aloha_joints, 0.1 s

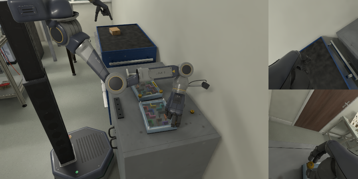R joints 51 54 -43 50 -1 -110 110, 430 -577 51, 0 0 -100, -73 -68 0, 21, tips 15 27 124, 25 62 126, 6 64 126, -10 43 56, -22 42 51. L joints 87 93 -65 122 88 -77 30, 402 291 302, 0 0 -100, -99 12 0, 71, tips 15 12 123, 15 -104 124, 6 -44 74, -10 -41 66, -21 -39 60. Torso joints 690. Base. Camera 17 -979 643, 36 72 -60, 90 -44 0
[1.524, 1.620, -1.138, 2.130, 1.529, -1.346, 0.525, 0.74, 0.015, 0.012, 0.123, 0.015, -0.104, 0.124, 0.006, -0.044, 0.074, -0.010, -0.041, 0.066, -0.021, -0.039, 0.060, 0.891, 0.941, -0.758, 0.871, -0.011, -1.913, 1.924, 0.22, 0.015, 0.027, 0.124, 0.025, 0.062, 0.126, 0.006, 0.064, 0.126, -0.010, 0.043, 0.056, -0.022, 0.042, 0.051, 0.690, 0.000, 0.000, 0.000]

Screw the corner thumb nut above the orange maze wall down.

[1.524, 1.620, -1.138, 2.130, 1.529, -1.346, 0.525, 0.74, 0.015, 0.013, 0.123, 0.015, -0.106, 0.124, 0.006, -0.044, 0.075, -0.010, -0.041, 0.066, -0.021, -0.039, 0.060, 0.891, 0.941, -0.758, 0.872, -0.011, -1.912, 1.923, 0.32, 0.015, 0.024, 0.124, 0.024, 0.069, 0.126, 0.006, 0.069, 0.125, -0.010, 0.040, 0.061, -0.021, 0.039, 0.055, 0.690, 0.000, 0.000, 0.000]
